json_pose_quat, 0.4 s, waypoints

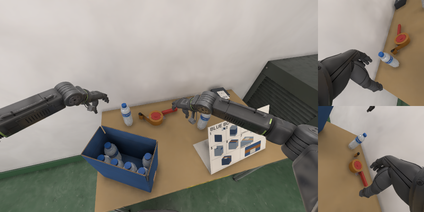R 567 -98 281, 22 -6 -97, 62 78 9, 68, tips 12 -1 104, 17 79 105, 3 80 105, -10 80 103, -23 80 90. L 573 307 312, 9 11 -99, -92 39 -4, 68, tips 12 1 104, 18 -79 106, 4 -80 105, -11 -80 102, -23 -80 90. Base. Head 1 47. Camera 134 3 793, 68 1 -73, 2 -100 0
{"right": {"position": [0.567, -0.098, 0.281], "rotation": [0.115, 0.331, 0.937, 0.006], "gripper": 0.068, "thumb": [0.012, -0.001, 0.104], "index": [0.017, 0.079, 0.105], "middle": [0.003, 0.080, 0.105], "ring": [-0.010, 0.080, 0.103], "little": [-0.023, 0.080, 0.090]}, "left": {"position": [0.573, 0.307, 0.312], "rotation": [0.068, -0.552, 0.831, 0.020], "gripper": 0.068, "thumb": [0.012, 0.001, 0.104], "index": [0.018, -0.079, 0.106], "middle": [0.004, -0.080, 0.105], "ring": [-0.011, -0.080, 0.102], "little": [-0.023, -0.080, 0.090]}, "base": [0.000, 0.000, 0.000], "head": [0.023, 0.819]}

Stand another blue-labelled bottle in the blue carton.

{"right": {"position": [0.643, -0.245, 0.252], "rotation": [0.115, 0.458, 0.881, -0.021], "middle": [0.003, 0.080, 0.106], "ring": [-0.010, 0.080, 0.102], "little": [-0.023, 0.081, 0.090]}, "left": {"position": [0.658, 0.253, 0.260], "rotation": [0.106, -0.513, 0.851, 0.028], "gripper": 0.067, "middle": [0.004, -0.079, 0.105]}, "head": [0.020, 0.819]}
